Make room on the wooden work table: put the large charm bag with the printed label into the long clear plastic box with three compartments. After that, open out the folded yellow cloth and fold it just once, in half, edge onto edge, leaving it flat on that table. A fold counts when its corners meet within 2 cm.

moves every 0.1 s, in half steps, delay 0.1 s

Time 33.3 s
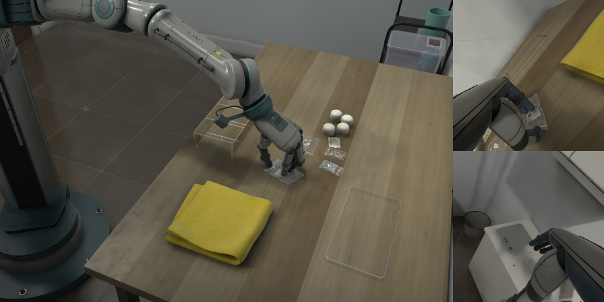C539 R346576406501600499504499400093t515490622i521603619m504605623r487605619l472601598e265544462 L533661432509599509417502555028t514481622i521441622m504436623r488442620l472437608e440597492

Lm500504500r500506500l500505500
Li500498500m500504500r500506499l500505500
Lm500504500r500506499l500505500
Lm500504500r500505500l500505499
Li500496501m500504500l500505499
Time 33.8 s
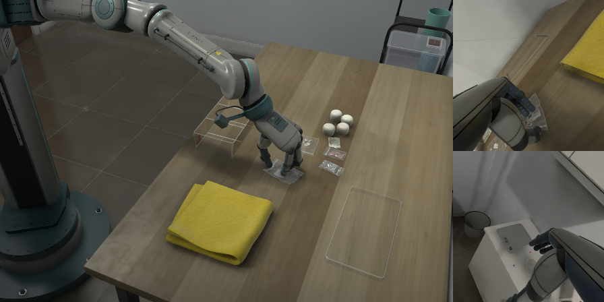C539 R346575406501600499504499400093t515490622i521603619m504605623r487605619l472601598e265544462 L533661432509599509417503555025t514481622i521441622m504442623r488451619l472445607e440597492

Li500493501m500504500l500504499
Lm500504500l500504499
Lm500504500
Li500497500m500505500
Li500497500m500505500
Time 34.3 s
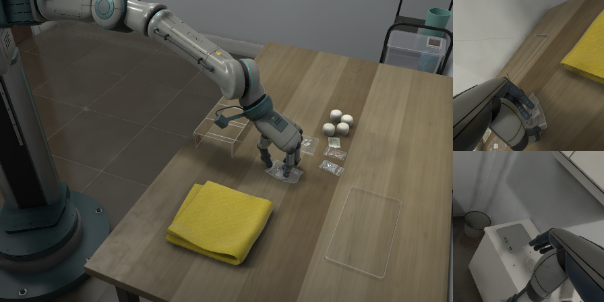C539 R346575406501600499504499400093t515490622i521603619m504605623r487605619l472601598e265544462 L533661432509599509417503555025t514481622i521435622m504448623r488452620l472450606e440597492

Lm500505500
Lt502479496i500505499m500502498r500493500l500493502
Lt504464489i499515497m500505496
Lt506455480i499521494m501508494l500495501
L501508502500500500500t505468483i499519494m501510495r500500499l500501500
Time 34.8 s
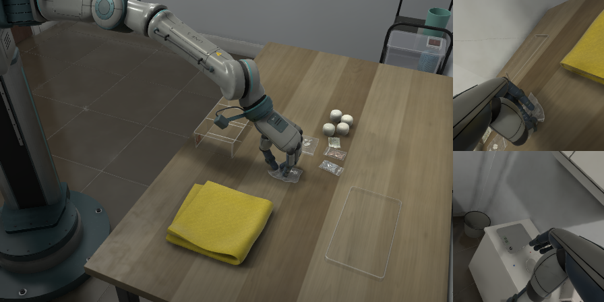C539 R347576406501600499504499400093t515490622i521603619m504605623r487605619l472601598e265544462 L533661431509599508417503555000t517452614i520444620m504455620r488446620l472444607e440597492

Lt503482490i500515495m501509497r500504500l500504499
Li500516495r500505500l500504499
L502502499t498510509i500495502m499494505r500504500l500503499
Lt498508508i499497501m499493504r500503500l500503500
Lt498506506i498504499
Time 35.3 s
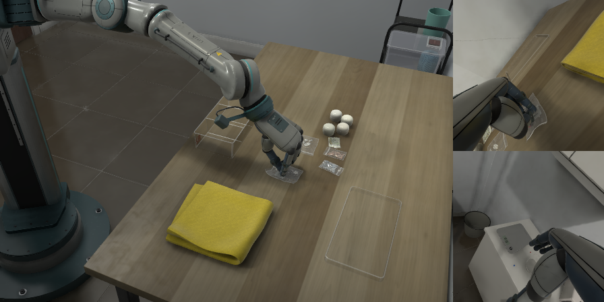C539 R347576406501600499504499400093t515490622i521603619m504605623r487605619l472601598e265544462 L533661431509599508417503555000t517453619i522441622m505457621r488451620l472449606e440597492

Lt498501503i499505499
Lt498500502
Li500505499
L500502503t498499501
L498488504500500500500
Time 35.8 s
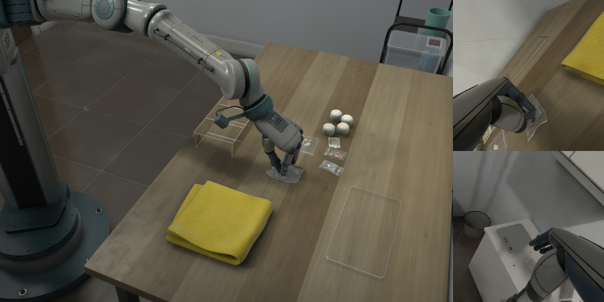C539 R347576406501600499504499400093t515490622i521603619m504605623r487605619l472601598e265544462 L533661431509599508417503555000t516453622i522443622m504454622r488452620l473450606e440597492

L496472505
L494454505500498500500t499499500
L484444509500496500500
L469442518501492502500t500491495i499507498m500502499
L455444530501486502500t499499498i499503499m500496500r500496500l500496501
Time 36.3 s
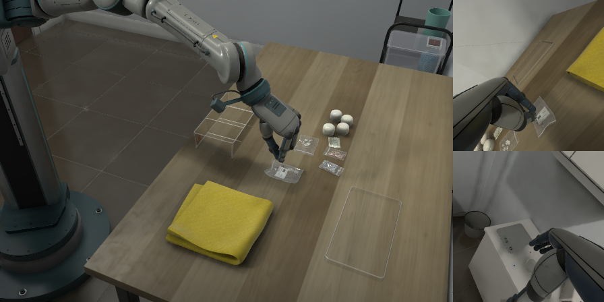C539 R347576405501600499504499400093t515490622i521603619m504605623r487605619l472601598e265544462 L529649433509599508415503553000t516452622i522443622m504454622r488452620l473450606e440583498

L442442540502480503500t499500499
L436444545504478505500t499501499
L444452542504480505500t499500500
L457464532504484502500
L477482517t499500500
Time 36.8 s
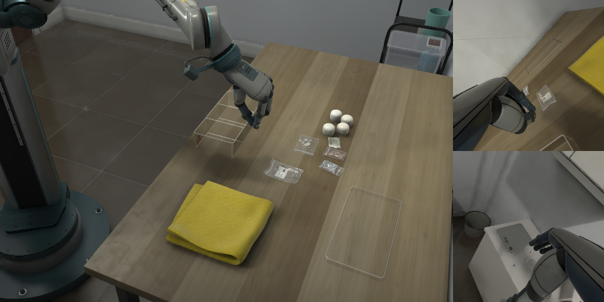C539 R347576406501600499504499400093t515490622i521603619m504605623r487605619l472601598e265544462 L514636444505599511407501538000t516452621i521442622m504452622r488448620l473446607e430561506

L494496505501498502500
L502502499
hold
L500502497t499501500i500503499m500497501r500499500l499499500
L507508492t498511502i500495501m499488503r499492501l498492501
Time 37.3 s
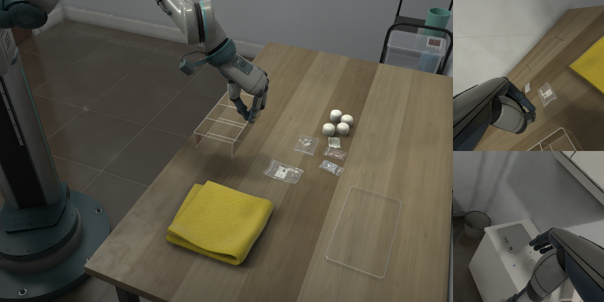C539 R347576406501600499504499400093t515490622i521603619m504605623r487605619l472601598e265544462 L514635444505599511407500537000t516452621i521442622m504452622r488448620l473446607e429560506

L515514487501504502500t498526502i500483502m499477503r500482501l498480501
L521520485501506502500t499531502i501478501m499471501r500473500l500475499e524534495
L524522482500506500500t500526500i500481500m501481499r501479499l501480498
L523522481500506500500t500514499m501487498r501489499
L525522479501506502500r500495499l501495499
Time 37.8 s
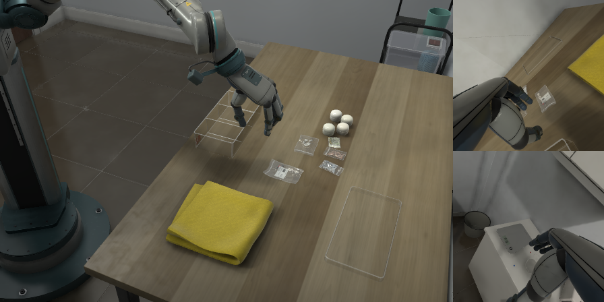C539 R347576406501600499504499400093t515490622i521603619m504605623r487605619l472601598e265544463 L519640440504599512409499541049t515485622i522419623m504422623r488421620l472420607e434568503

L525524479501506502500i499500500
L525526479500506500500m500499500
L521524482500506500500l500499500
L518524484
L514528489
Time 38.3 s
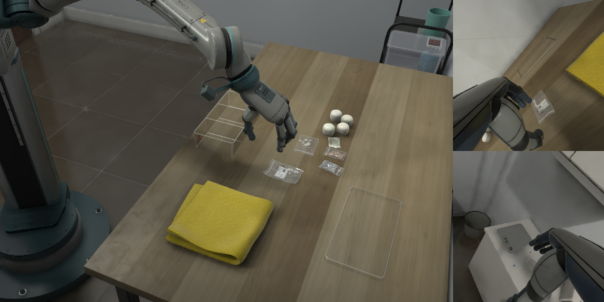C539 R347576406501600499504499400093t515490622i521603619m504605623r487605619l472601598e265544463 L525647435503599513411497545052t515486622i521419623m504419623r487419619l472417606e438580497

L510528490
L508528491
L508528491
L508528494
L507526492
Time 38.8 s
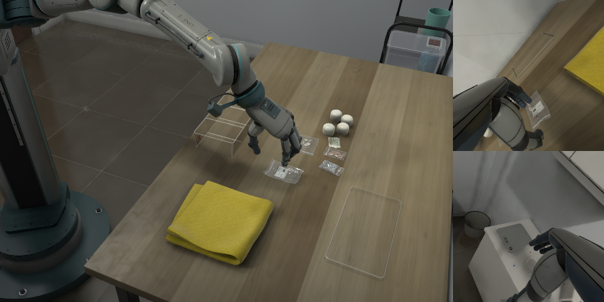C539 R347576406501600499504499400093t515490622i521603619m504605623r487605619l472601598e265544463 L528655433503599513411497545052t515486622i521419623m504419623r487419619l472417606e439588492

L507522492
L505518496
hold
L500502500
hold
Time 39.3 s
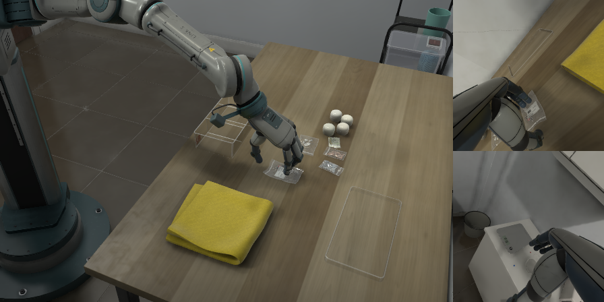C539 R347576406501600499504499400093t515490622i521603619m504605623r487605619l472601598e265544462 L529658432504599512411498545052t515486622i521419623m504419623r487419619l472417606e439591490

hold
L502502499
L502504499498502501500
L500508500
L500510500
L500510500
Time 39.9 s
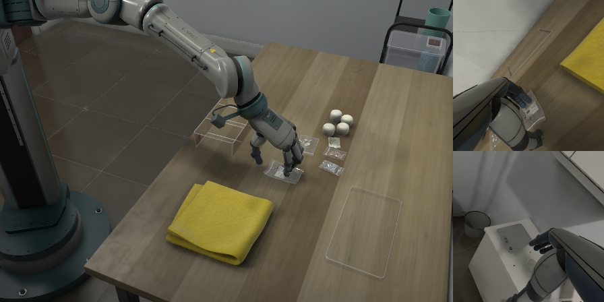C539 R347576406501600499504499400093t515490622i521603619m504605623r487605619l472601598e265544462 L529660432503599512411497546052t515486622i521419623m504419623r487419619l472417606e439593490

L500510500
L500510500
L500512500
L500500500
Li501499500
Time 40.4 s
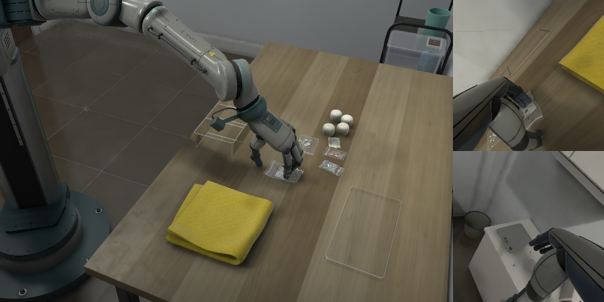C539 R346575406501600499504499400093t515490622i521603619m504605623r487605619l472601598e265544463 L529661432504599511411498546052t515486622i520419623m504419623r487419619l472417606e439593490

hold
hold
L498500501500500500500
hold
L497502502
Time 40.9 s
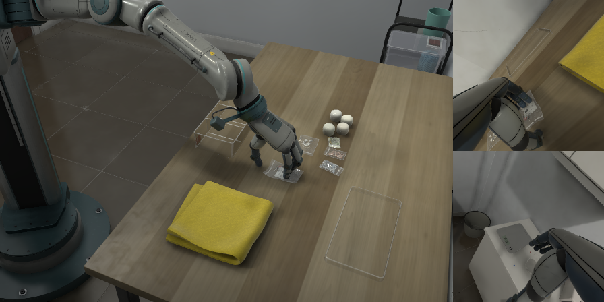C539 R347576406501600499504499400093t515490622i521603619m504605623r487605619l472601598e265544462 L529661432504599511411498546053t515486622i521419623m504419623r487419619l472417606e439593490

L492502506
L487504509i500501500
L486504508
L486504508502500499500
L486504508
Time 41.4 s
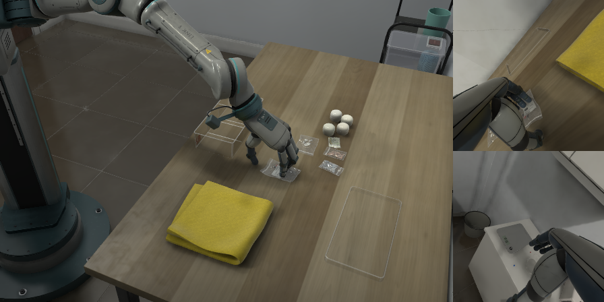C539 R347576406501600499504499400093t515490622i521603619m504605623r487605619l472601598e265544462 L526661434504599511411499546053t515486622i521417623m504419623r487419619l472417606e439586493

L484504509i500503500
L484504509
L488504507
Li500503500
hold
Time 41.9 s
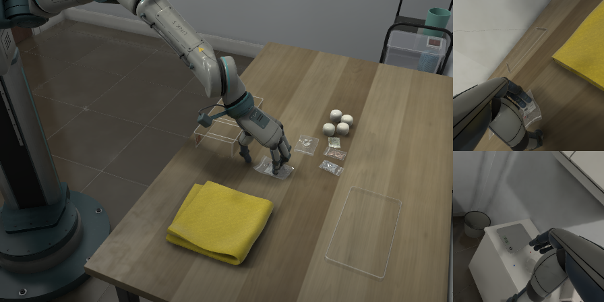C539 R347576406501600499504499400093t515490622i521603619m504605623r487605619l472601598e265544462 L523661435505599512411499546053t515486622i521418623m504419623r487419619l472417606e438582495

hold
L502492499
L506484498i500503501
L514482495498500501500i500501500
L520486493i500499500
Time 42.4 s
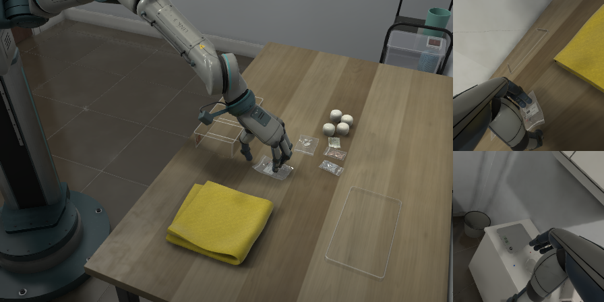C539 R347576406501600499504499400093t515490622i521603619m504605623r487605619l472601598e265544462 L524658434504599511411498546051t515486622i521421623m504419623r487419619l472417606e438583495

L523494491
L522500489i500498500
L514502492
hold
L500500500499500498500
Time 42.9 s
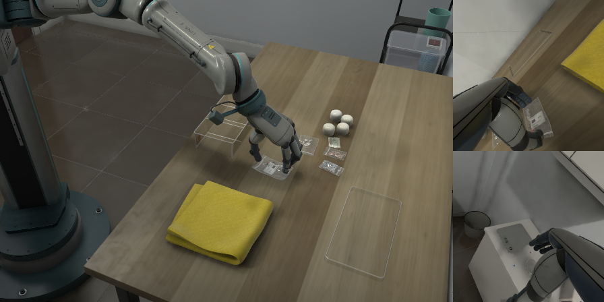C539 R347576406501600499504499400093t515490622i521603619m504605623r487605619l472601598e265544463 L528658433504599512411498546052t515486622i521419623m504419623r487419619l472417606e439589492

hold
hold
Lr500501500l500501500
L501504502502506499500t501495500i500502500m500501500
L501506504502512499500t500498500
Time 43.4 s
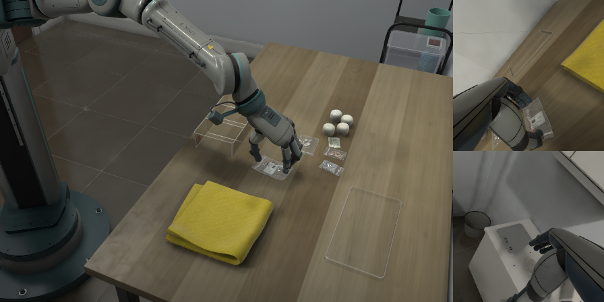C539 R347576406501600499504499400093t515490622i521603619m504605623r487605619l472601598e265544462 L528658433505599511412499547052t515486622i521419623m504419623r487419619l473418606e439589492

L501510504500510500500t501493499i500503500m500502500r500501500
L501512502500506500500t500502500i500499500m499500500
L500512500t500495500i500503500m500502500
L500510500t500503501i500499500m500500501
L500510500m501500500
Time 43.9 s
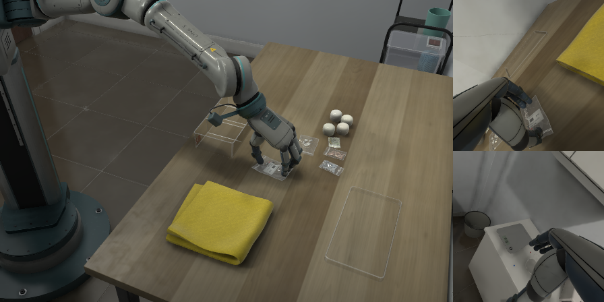C539 R347576406501600499504499400093t515490622i521603619m504605623r487605619l472601598e265544462 L528661433506599512415499552045t515481622i521422623m504421623r487420619l473418606e440590494

L500512500t500503500m500499500
L500500500
hold
Lt500501500
hold
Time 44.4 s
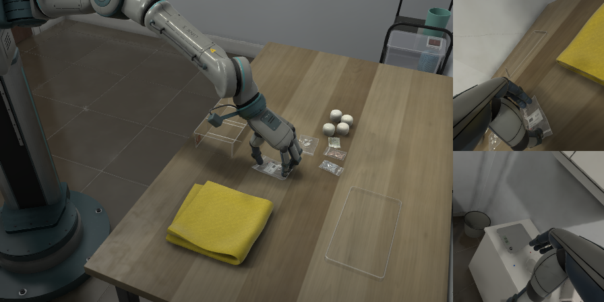C539 R347576406501600499504499400093t515490622i521603619m504605623r487605619l472601598e265544462 L529661433506599511415499552049t515484622i521421623m504420623r487420619l473418606e440590493

hold
hold
Lt500495500i500504500m500505500r500505500
L500504500
L500506500i500504500m500505500r500505500
L500508500i500505500m500505500r500505500
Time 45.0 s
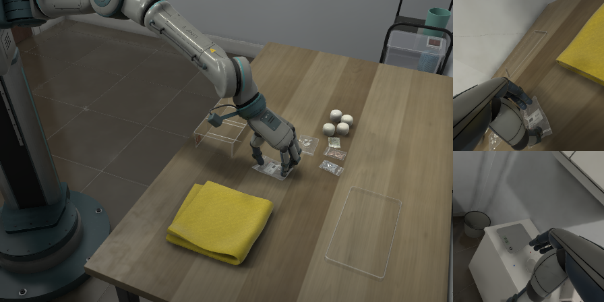C539 R347576406501600499504499400093t515490622i521603619m504605623r487605619l472601598e265544462 L528661433506599511415499552042t515480622i521423623m504425623r487424619l473418606e440590493

Lt500497500i500506500m500505500r500505500
Lt500497500m500505500r500505500l500497499
L500510503t500496500i500507500m500505500r500505500l500495499
Lt500495500i500507500m500505500r500505500l500495499
Lt500495500i500508500m500505500r500505500l500495499
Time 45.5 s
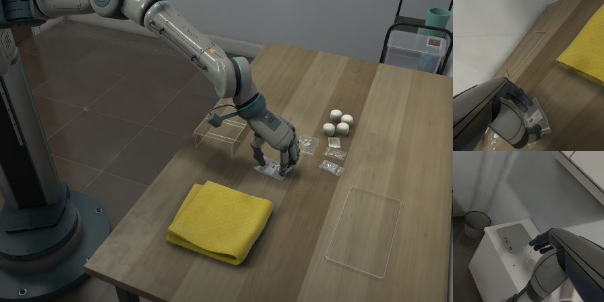C539 R346576406501600499504499400093t515490622i521603619m504605623r487605619l472601598e265544462 L529661433507599511415500552032t515477622i521428623m504432623r488432619l472414605e440590493

L500510503501500502500t500495500i500509499m500505500r500505500
Lt500495500i501509499m500505500r500505500
Lt500495500i501508499m500505500r500505500
Lt501495500m500505500r500505500
Lt501495500i500504499m500505500r500505500
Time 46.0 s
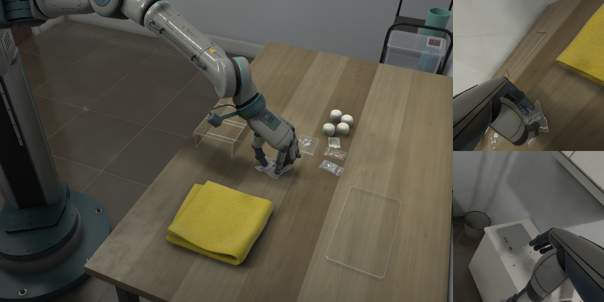C539 R346576406501600499504499400093t515490622i521603619m504605623r487605619l472601598e265544462 L528661433506599511415499552017t514472622i521439622m504440623r488439620l472411604e440590493

Lt501495500i500505499m500505500r500505500
Lt501495500m500505500r500505500
Lt501495500i500499500m500505500r500505500
Lt501495500i500504499m500505500r500505500
L503510500t501495500i500505499m500505500r500505500
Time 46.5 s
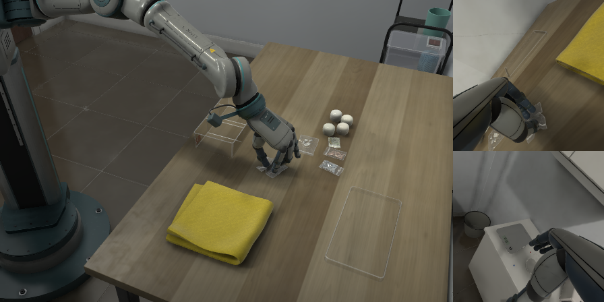C539 R346575406501600499504499400093t515490622i521603619m504605623r487605619l472601598e265544462 L528661433506599511415499552007t514466622i521443622m504447623r488447620l472411604e440590493

Lt501495500i500505499m500505500r500505500
Lt501495500i500505499m500504500r500504500
Lt501494500i500504499
Lt502496498i500502499m500502499
L503510500t504480491i499509496m501507496l500501500
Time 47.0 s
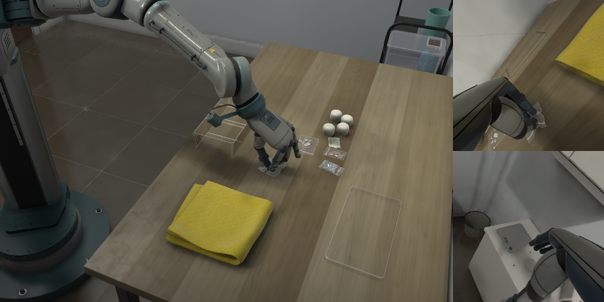C539 R346575406501600499504499400093t515490622i521603619m504605623r487605619l472601598e265544462 L528661433506599511415499552000t513464623i522450620m504451624r488452620l472411604e440590493

Lt506466481i498517492m501511494
Lt508459475i497521489m502514493
Lm501514492l500498499
Ll500496499
L501508502
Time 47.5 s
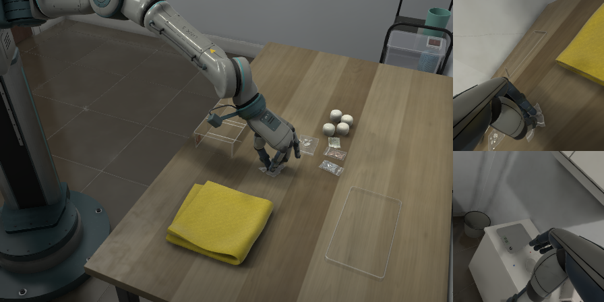C539 R346576406501600499504499400093t515490622i521603619m504605623r487605619l472601598e265544462 L528661433506599511415499552000t513462622i522450620m503451624r488452620l472410604e440590493

Lt508460474l500497499
Ll500501500
L502502499
L501494502l500501500
L500482503t509460475l500497499
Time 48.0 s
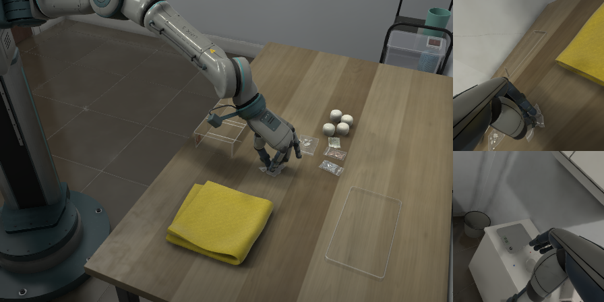C539 R347576406501600499504499400093t515490622i521603619m504605623r487605619l472601598e265544462 L528661433506599511415499552000t512462622i522450620m503450624r488452620l472410603e440590493

L495464506t508465480i497519491m502513493l500496499
L490452507t506472486i498514493m502511494l500496499
L482446513500496500500t505479491i498511495m501509496l500499500
L469446523500490500500
L455444533500486500500t505477490i499512495
